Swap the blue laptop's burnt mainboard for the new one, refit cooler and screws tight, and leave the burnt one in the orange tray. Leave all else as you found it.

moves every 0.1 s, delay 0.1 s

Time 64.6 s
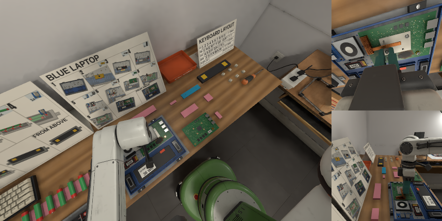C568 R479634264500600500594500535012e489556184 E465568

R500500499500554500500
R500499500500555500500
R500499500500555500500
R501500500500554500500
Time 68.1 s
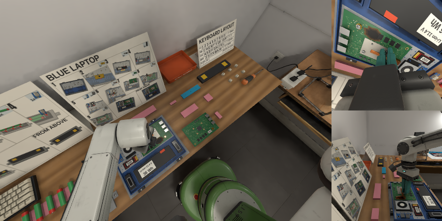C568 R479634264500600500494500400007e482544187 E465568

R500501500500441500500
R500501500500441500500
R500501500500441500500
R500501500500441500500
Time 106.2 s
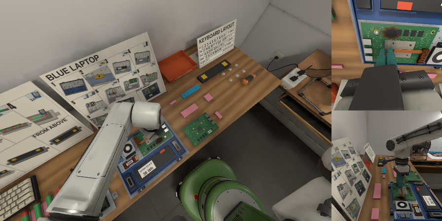C568 R487635277500600500438500421007e473542203 E465568

R501500502500452500500
R501500502500450500500
R500500502500450500500
R500500502500450500500
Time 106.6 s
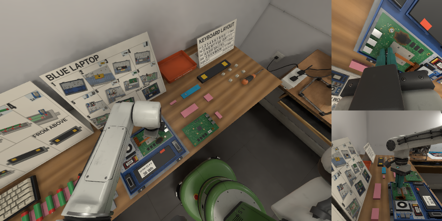C568 R488635277500600500501500400007e477551199 E465568

R500500502500450500500
R499500502500450500500
R499500502500449500500
R499500501500449500500
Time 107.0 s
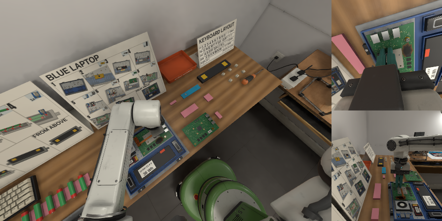C568 R487635278500600500566500425007e483562197 E465568

R498500501501450500500
R498500501501450500500
R498500500500449500500
R498500500500449500500
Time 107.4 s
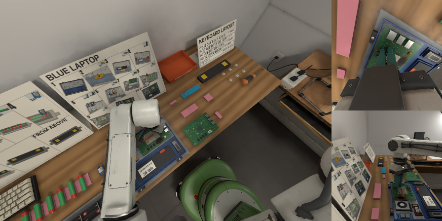C568 R487635278500600500599500488007e491573196 E465568

R498500499500449500500
R498500499500450500500
R499500499500450500500e519521503
R499500498500449500500e512512501
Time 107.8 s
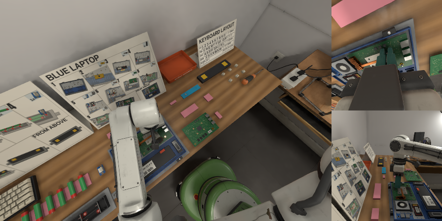C568 R486635278500600500582500557007e500584197 E465568

R499500498500449500500e506505499
R499500498500452500500e500498498
R500500499500469500500e497496498
hold
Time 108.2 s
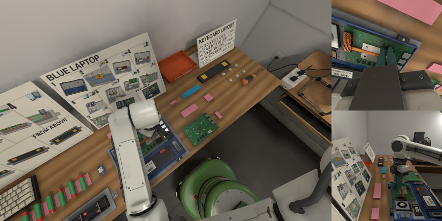C568 R485635278500600500528500596007e501585197 E465568

hold
hold
R500500500500500500514
R500500500500500500505
hold
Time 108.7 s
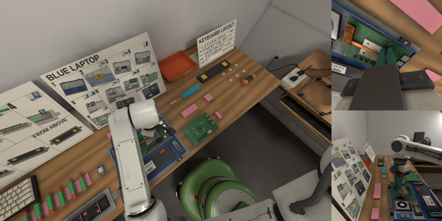C568 R485635278500600500523500597007e500584196 E465568

hold
R500500500500502500500
R500500498500512500500
R501499500500524500500
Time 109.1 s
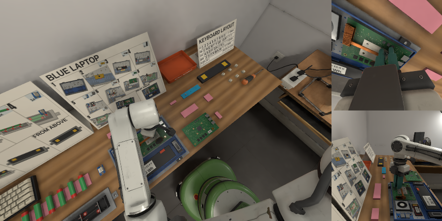C568 R485635278500600500530500595012e500583196 E465568

R501498501500533500500
R501498502500537500500
R501499501500543500500
R502499501500548500500
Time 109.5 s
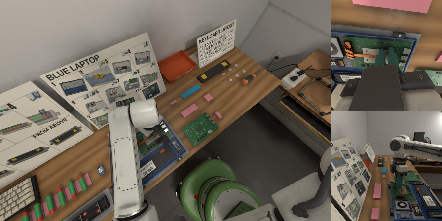C568 R486634278500600500574500567012e492575196 E465568

R502499501500551500500
R500499501500552500500
R502500501500553500500
R502499500500553500500
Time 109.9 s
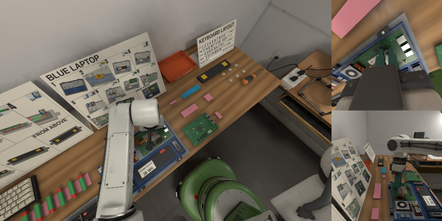C568 R486634278500600500600500500012e484564197 E465568

R502499499500553500500
R502500499500552499500
R502500499500552499500e485473508
R502500499500552500500
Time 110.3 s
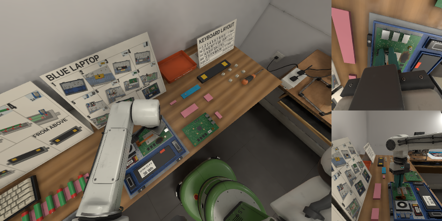C568 R487634278500600500573500432012e478553199 E465568

R502499498501553500500
R501499498501553500500
R500499497500552500500
R500500498500551500500e493483507
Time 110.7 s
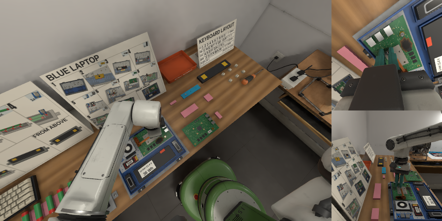C568 R488634277500600500507500400012e473542203 E465568

R500500498500547500500e498494502
R500500498500541500500
R500501499500536500500e500499500
R499502499500530500500e502504498
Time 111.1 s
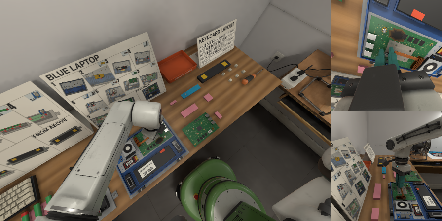C568 R488634277500600500448500414012e472540204 E465568

R499501499500518500500
R500500500500507500500
hold
hold
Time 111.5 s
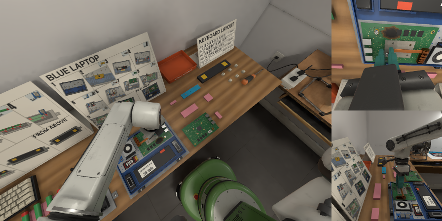C568 R487635277500600500435500424012e472540203 E465568

R500500500500500500488
hold
hold
hold
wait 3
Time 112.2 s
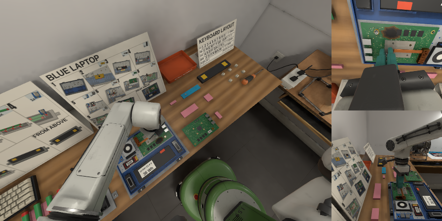C568 R487635277500600500435500424008e472540203 E465568

hold
R501500500500489500500
R501500501500470500500
R501500502500455500500
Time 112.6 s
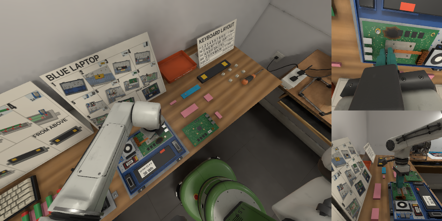C568 R487635277500600500450500413007e473543202 E465568

R501500502500449500500
R501500502500449500500
R500500502501449500500
R500500502501449500500
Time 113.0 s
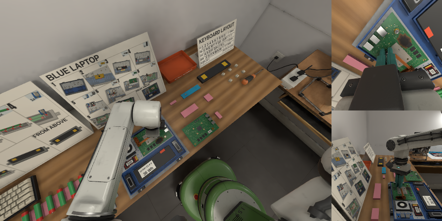C568 R488635277500600500520500402007e478553199 E465568

R499500502500449500500
R499500502500450499500
R499500501501450500500
R499500501500449500500
